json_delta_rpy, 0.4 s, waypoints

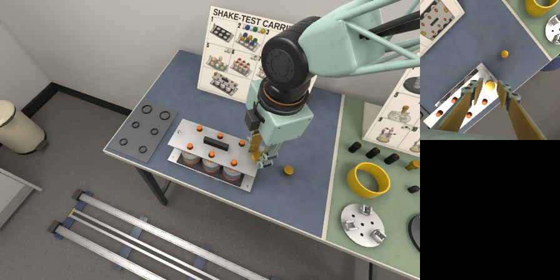R 702 -349 117, 0 0 -100, -65 76 -1, 44. Base. Camera 713 -27 680, 20 -47 -86, -92 -39 0

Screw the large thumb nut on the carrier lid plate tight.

{"arm": {"position": {"x": -0.1, "y": 0.0, "z": 0.2}, "rotation": {"roll": 0.0, "pitch": 0.0, "yaw": 28.6}}}
